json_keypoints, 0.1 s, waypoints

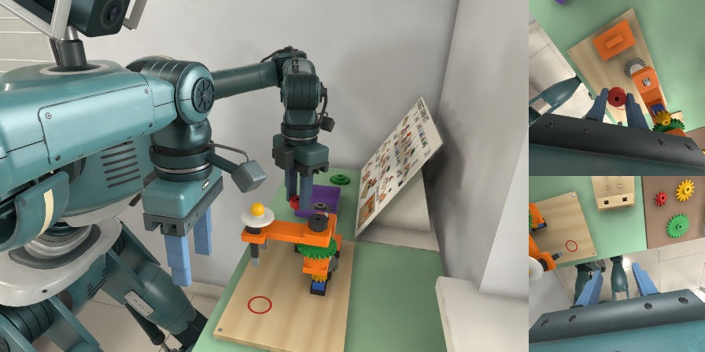R 299 -181 959, 0 0 -100, 0 -100 0, 52. L 379 117 899, 1 0 -100, 74 -67 0, 31. Base. Camera 483 -530 1253, -23 88 -42, 97 25 0
{"right": {"points": [299.0, -180.5, 1079.4, 298.6, -144.8, 959.2, 298.4, -217.3, 959.6]}, "left": {"points": [378.4, 116.3, 1018.9, 398.0, 99.8, 899.0, 360.3, 133.6, 898.8]}, "base": [0.0, 0.0, 0.000]}

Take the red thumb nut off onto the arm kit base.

{"right": {"points": [299.4, -179.3, 1079.7, 298.8, -144.3, 959.3, 298.3, -216.8, 960.1]}, "left": {"points": [334.9, 125.7, 948.9, 346.2, 107.7, 828.9, 324.5, 144.0, 828.9]}, "base": [-0.5, -0.3, 0.000]}
